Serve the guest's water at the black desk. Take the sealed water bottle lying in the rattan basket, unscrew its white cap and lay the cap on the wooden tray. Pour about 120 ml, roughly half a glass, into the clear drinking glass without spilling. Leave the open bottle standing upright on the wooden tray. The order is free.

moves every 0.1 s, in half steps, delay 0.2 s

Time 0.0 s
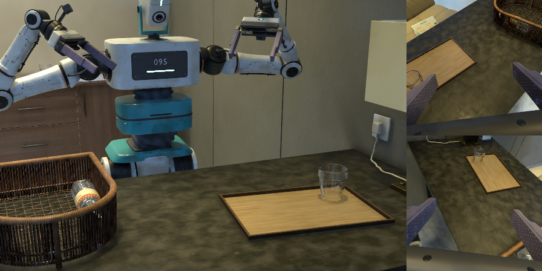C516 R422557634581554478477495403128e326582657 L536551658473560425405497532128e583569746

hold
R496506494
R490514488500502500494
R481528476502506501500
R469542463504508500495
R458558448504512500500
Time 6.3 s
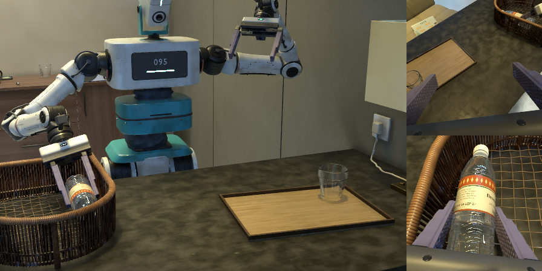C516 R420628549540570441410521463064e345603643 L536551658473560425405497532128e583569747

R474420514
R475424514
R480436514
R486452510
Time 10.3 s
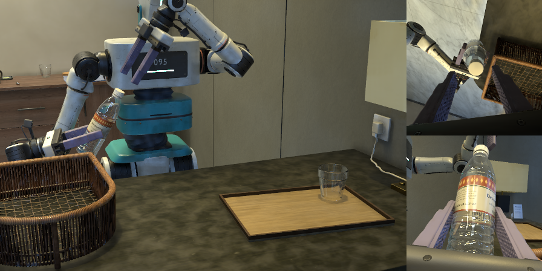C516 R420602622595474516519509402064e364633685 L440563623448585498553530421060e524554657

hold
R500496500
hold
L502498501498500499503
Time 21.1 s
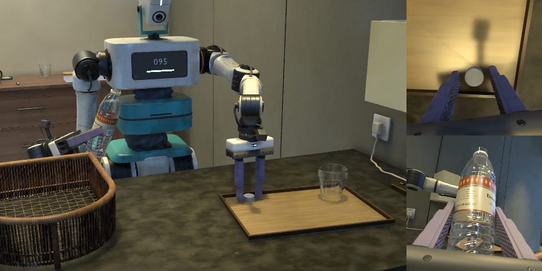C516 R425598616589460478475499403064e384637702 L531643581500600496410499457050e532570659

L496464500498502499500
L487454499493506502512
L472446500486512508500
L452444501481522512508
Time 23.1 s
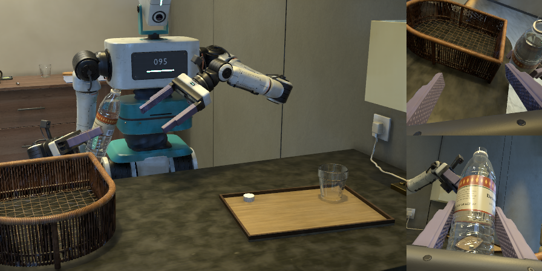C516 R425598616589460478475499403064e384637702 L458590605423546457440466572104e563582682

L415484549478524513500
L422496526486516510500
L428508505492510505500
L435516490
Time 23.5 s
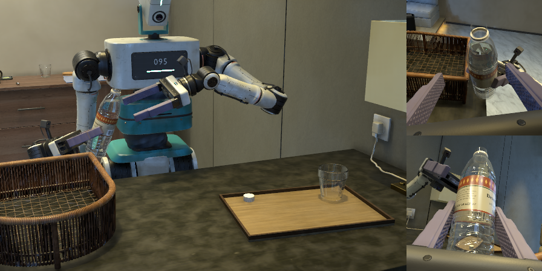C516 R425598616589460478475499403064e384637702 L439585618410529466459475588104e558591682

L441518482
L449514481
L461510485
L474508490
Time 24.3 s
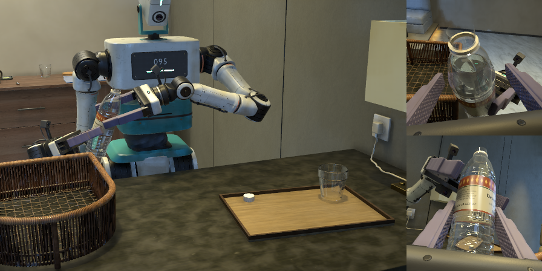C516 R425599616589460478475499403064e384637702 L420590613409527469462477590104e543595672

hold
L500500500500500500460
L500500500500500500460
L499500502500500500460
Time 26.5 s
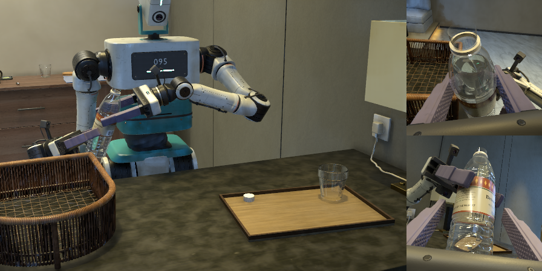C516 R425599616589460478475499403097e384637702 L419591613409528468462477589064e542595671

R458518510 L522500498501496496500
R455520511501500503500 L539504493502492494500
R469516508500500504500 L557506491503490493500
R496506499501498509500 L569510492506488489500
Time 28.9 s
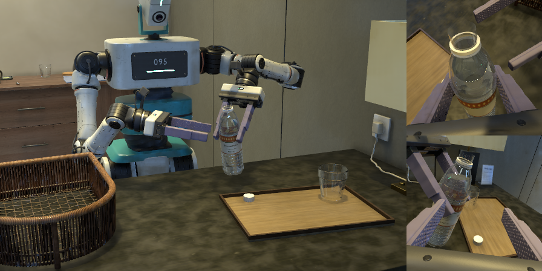C516 R509599593598519491491498400097e405627647 L520605600472576442410500543064e577572702

R609528488501498513500e576456473 L581508501507480481500
R612528487501500513500e579450477 L573508504508480479500
R607528487501502513500e577448482 L564506507510480480500
R595524487500504511500e569450488 L552506509509482482500
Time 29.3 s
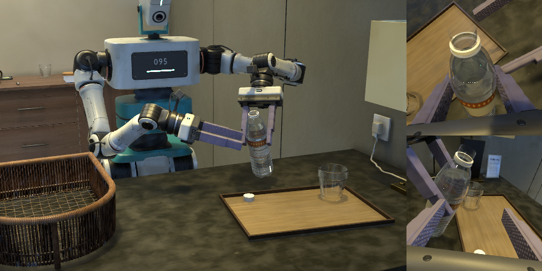C516 R528603591596526495495499400097e417621642 L540608599491582443405510530064e578570703

R578520487499506508500e557458496 L548506509508484484500
R556514489 L549508512509484482500
R536508490499510502500 L557508513510482480500
R518500492 L570510514512478479500
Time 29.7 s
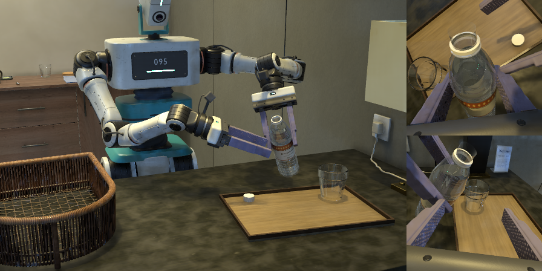C516 R547609589594534500499500400097e432608638 L560611601517585450404526511064e578568701

L579510511511476476500
L577508512508478478500
L575506511508478478500
L579506513510476478500
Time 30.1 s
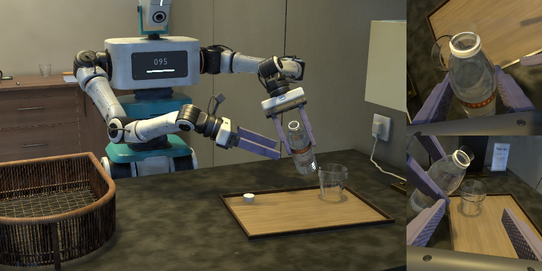C516 R551609588594535496496500400097e433607638 L574614603536584460408539500064e577567699

L579506511510476478500
L577506512508476478500
L569504511508478478500
L554502510507484481500
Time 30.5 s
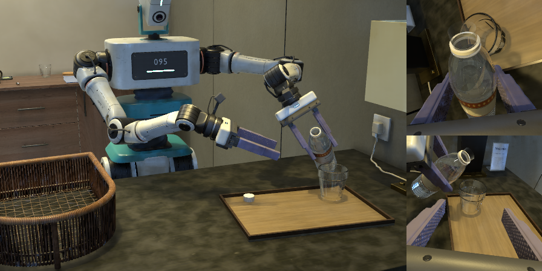C516 R551609588594535495495500400097e433608638 L591616605555579474416554488064e575567695

L538500506505488487500
L528500506505492493500
L514498503504496495500
L506496502
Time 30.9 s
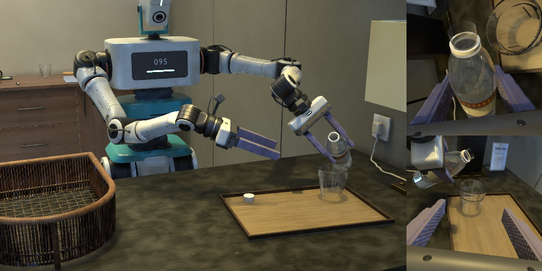C516 R551609588594535495495500400097e433608638 L605618607568572486427565479064e572568690

hold
hold
hold
hold
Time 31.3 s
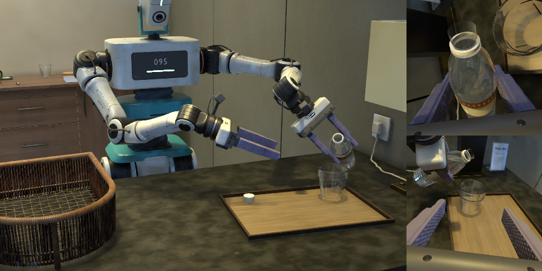C516 R551609588594535495495500400097e433608638 L606618607569571488428566479064e572568690

hold
L497494501
hold
hold
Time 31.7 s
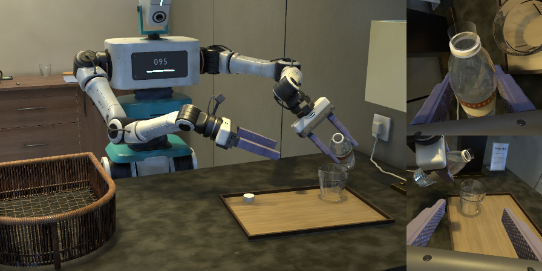C516 R551609588594535495495500400097e433608638 L606618607569571488428566479064e572568690

hold
hold
hold
hold
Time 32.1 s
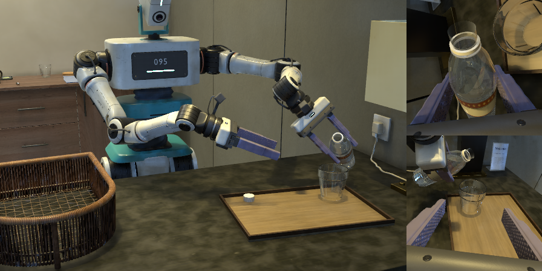C516 R551609588594535495495500400097e433608638 L606617607569571488428566479064e572568690

hold
hold
hold
hold
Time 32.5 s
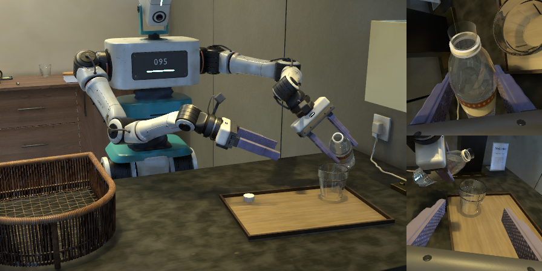C516 R551609588594535495495500400097e433608638 L606617607569571488428566479064e572568690

hold
L497498501503500497500
L499500504508500497500
L500504506513500494500
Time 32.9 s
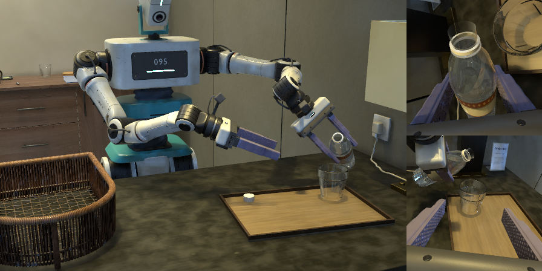C516 R551609588594535495495500400097e433608638 L606617607569571488428566479064e571568689

L501508509516500491500
L499510508521500491500
L501508509522500491500
L499504508521500491500
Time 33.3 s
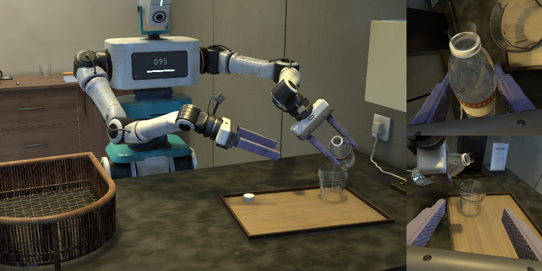C516 R551609588594535495495500400097e433608638 L606619608572569493431571485064e570568687

L501500509519500490500
L502498507518500492500
L500496504513500494500
L499494502508500495500
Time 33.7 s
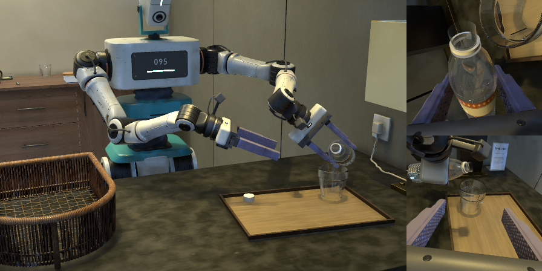C516 R551609588594535495495500400097e433608638 L606621610577564504436577496064e565569681

L501494503508500497500
L499494502507500498500
L499494502505500498500
L499494504506500496500
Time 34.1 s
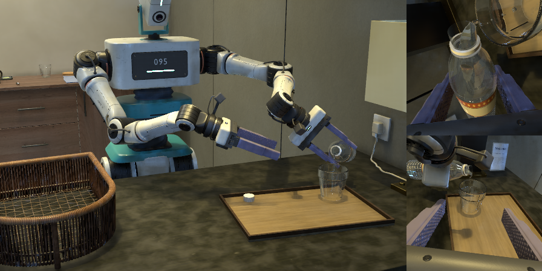C516 R551609588594535495495500400097e433608638 L607621611579561509438579502064e563569679

L499494504506500496500
L499494502505500498500e493490489
L499494502507500498500e492486488
L499494502508500497500e490490488
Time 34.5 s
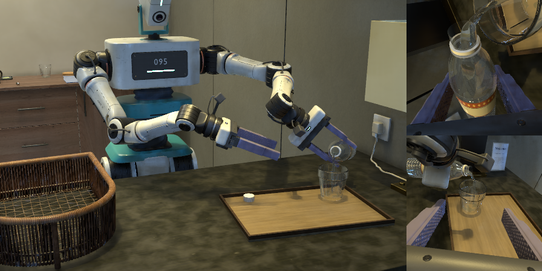C516 R551609588594535495495500400097e433608638 L607620611580559511440580505064e562568677

L499494502
L499494502505500498500
L499494502508500497500
L499494502
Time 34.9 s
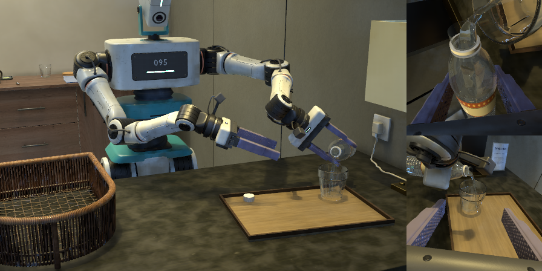C516 R551609588594535495495500400097e433608638 L607620611581558513441580508064e561567676

L499494502505500498500
L499492502506500496500
L498492499508500497500
L497494501507500498500
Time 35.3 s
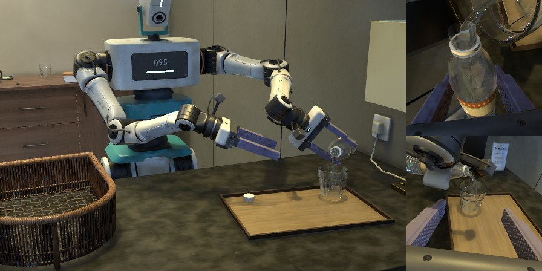C516 R551609588594535495495500400097e433608638 L607619612581556515442581510064e560567675

L499494502505500498500
L499494502505500498500
hold
L500496500503500497500
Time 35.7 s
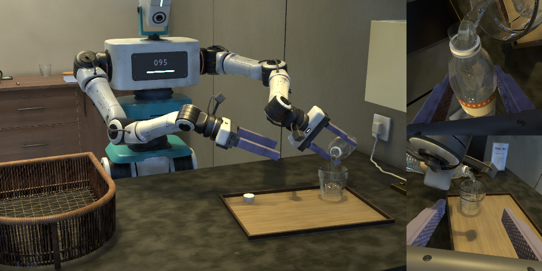C516 R551609588594535495495500400097e433608638 L607618612582554517443581514064e558567674

hold
hold
hold
hold
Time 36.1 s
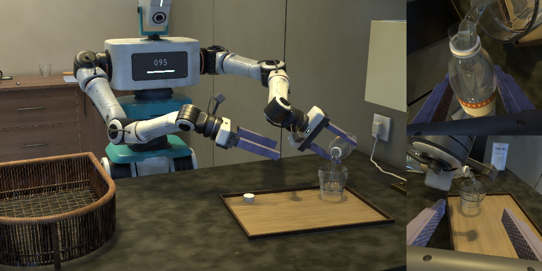C516 R551609588594535495495500400097e433608638 L607618612583553518444582515064e557567673

hold
hold
hold
hold
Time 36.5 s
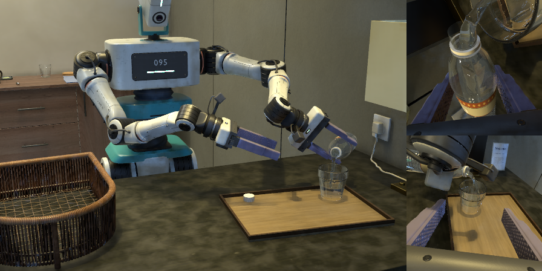C516 R551609588594535495495500400097e433608638 L607618612583553518444582515064e557567673

hold
hold
hold
hold
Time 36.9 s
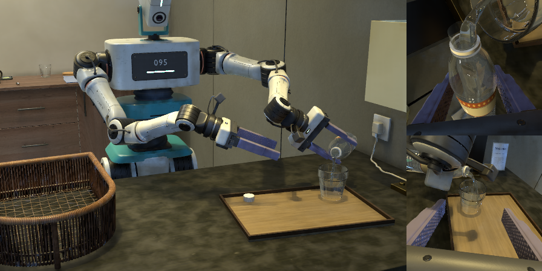C516 R551609588594535495495500400097e433608638 L607618612583553518444582515064e557567673

hold
L497498501500500500500
L497500501497500501500
L498502499495500502500
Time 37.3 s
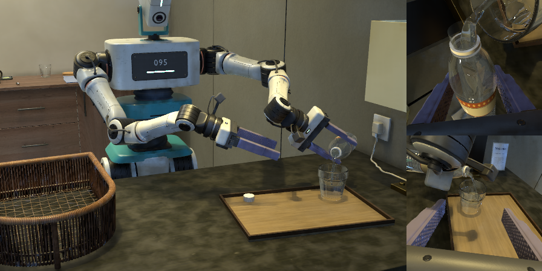C516 R551609588594535495495500400097e433608638 L607618612583553518444582515064e557567673

L499504497490500505500
L497506497485500507500
L497506497480500507500
L496504494479500509500
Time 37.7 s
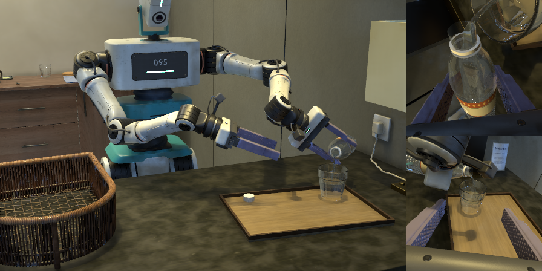C516 R551609588594535495495500400097e433608638 L607619611581556515442581511064e559567675

L497502492479500509500
L497498492479500509500
L496494494478500509500
L496490494478500509500
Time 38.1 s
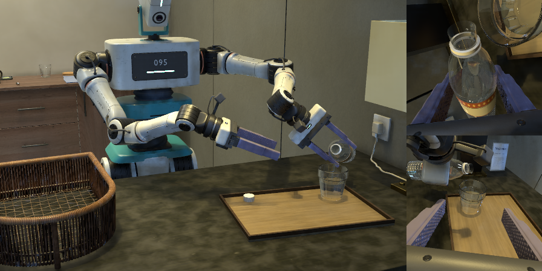C516 R551609588594535495495500400097e433608638 L606620610576565504436576496064e566566682

L497486492479500509500
L496488494486500508500
L498490495492500503500
hold
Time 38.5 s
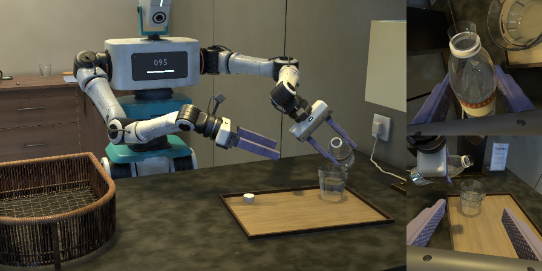C516 R551609588594535495495500400097e433608638 L606619608571570492430569483064e571566688

L498496499500500500500
hold
L499496502
L499496502
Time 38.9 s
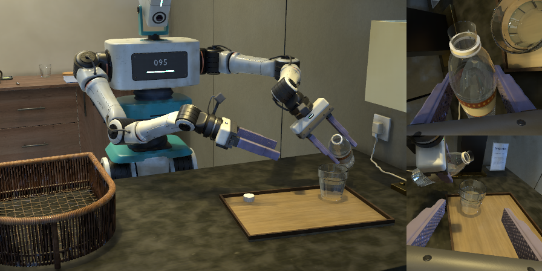C516 R551609588594535495495500400097e433608638 L605618608570571490429568481064e571565688

R493498502 L492494499497500501500
R484494503 L481490495493500502500
R473488505 L466484489487502506500
R460482509 L453478484481502510500
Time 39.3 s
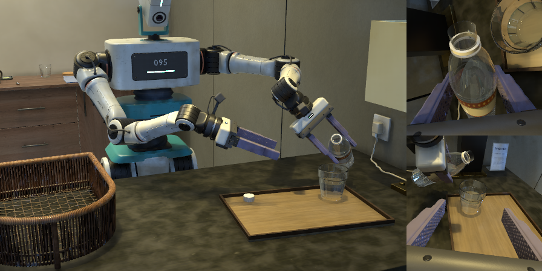C516 R550609588594535495495500400097e433608638 L605618608569571489428567480064e571565689

R448478512 L441474482474502512500
R439474513 L432470476471504515500
R433472513 L426468470468504516500e508492514
R430472514 L423470460466504517500
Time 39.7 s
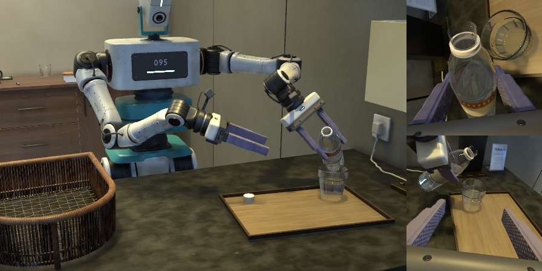C516 R542606590594535495495500400097e427613638 L595614604564573477424558472064e573565692

R430472514e463518503 L429476452463504518500
R432472515 L434482443463504518500
R434470516 L440484432461504519500
R435472514 L442488427461504519500
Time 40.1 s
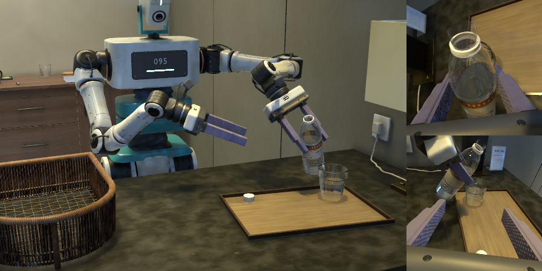C516 R527599593594535495495500400097e417617639 L579608596553572455416538461064e574565694

R444476511 L452494430466504517500
R454482508 L458500437469504514500
R467486507 L468506454476502512500
R481490504 L478512468484502509500
